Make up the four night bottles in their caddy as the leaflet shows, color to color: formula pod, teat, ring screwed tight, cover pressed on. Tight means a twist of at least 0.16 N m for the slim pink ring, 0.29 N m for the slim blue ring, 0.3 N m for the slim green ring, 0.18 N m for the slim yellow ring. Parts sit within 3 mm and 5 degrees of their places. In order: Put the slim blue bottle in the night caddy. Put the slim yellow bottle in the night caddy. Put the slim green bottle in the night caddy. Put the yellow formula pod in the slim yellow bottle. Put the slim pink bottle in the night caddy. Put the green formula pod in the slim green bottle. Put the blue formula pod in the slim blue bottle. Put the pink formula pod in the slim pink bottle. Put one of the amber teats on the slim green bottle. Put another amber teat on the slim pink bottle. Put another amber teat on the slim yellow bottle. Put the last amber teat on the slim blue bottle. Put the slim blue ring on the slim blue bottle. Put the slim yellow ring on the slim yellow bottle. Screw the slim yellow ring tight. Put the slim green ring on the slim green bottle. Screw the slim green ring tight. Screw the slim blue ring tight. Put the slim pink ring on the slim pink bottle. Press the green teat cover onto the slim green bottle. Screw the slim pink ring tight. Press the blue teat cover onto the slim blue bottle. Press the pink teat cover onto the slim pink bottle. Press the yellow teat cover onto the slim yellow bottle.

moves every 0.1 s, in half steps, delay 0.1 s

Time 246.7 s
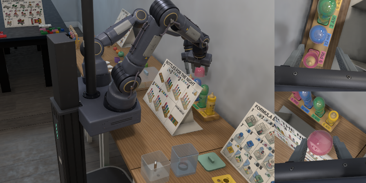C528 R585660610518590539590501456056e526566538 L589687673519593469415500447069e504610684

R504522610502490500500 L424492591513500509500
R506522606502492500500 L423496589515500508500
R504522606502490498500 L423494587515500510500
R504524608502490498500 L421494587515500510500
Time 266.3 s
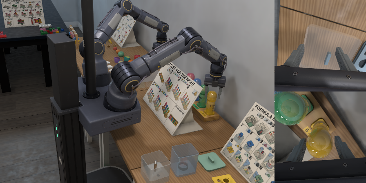C528 R612704624499600500598501479069e561605579 L544693729500600500415500448069e480598699

hold
R498490496
R498480496
R498468498
R500456498
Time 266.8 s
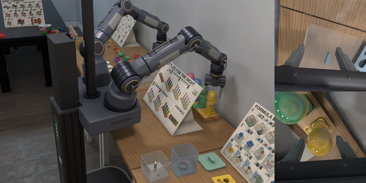C528 R611703624499600500598501479069e561604578 L544693729500600500415500448069e480598699

R498440498
R492428497
R481416492
R470412485
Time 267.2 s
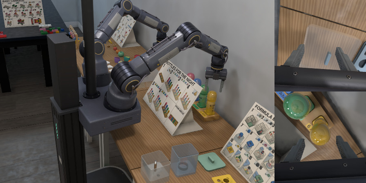C528 R611691623499600500598501479069e558598576 L544693729500600500415500448069e480598699

R465412478
R463416474
R465422474
R467430477
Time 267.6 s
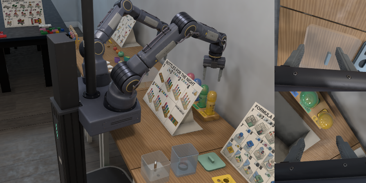C528 R604673620500600501598501479069e550585570 L544693729500600500415500448069e480598699

R476446485
R483462488
R489482491
hold
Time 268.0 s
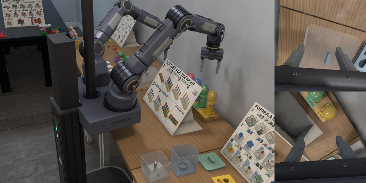C528 R599661616499600500598501479069e545578565 L544693729500600500415500448069e480598699

R498498498
hold
hold
L498498498
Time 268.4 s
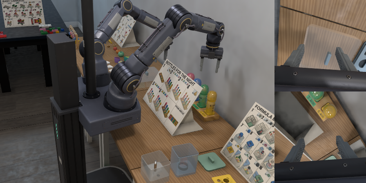C528 R599660616499600500598501479069e544578564 L544693729500600500415500448069e480598699

hold
hold
hold
hold
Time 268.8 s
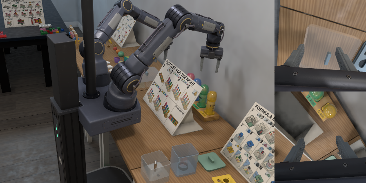C528 R599660616499600500598501479069e544578564 L544693729500600500415500448069e480598699

done
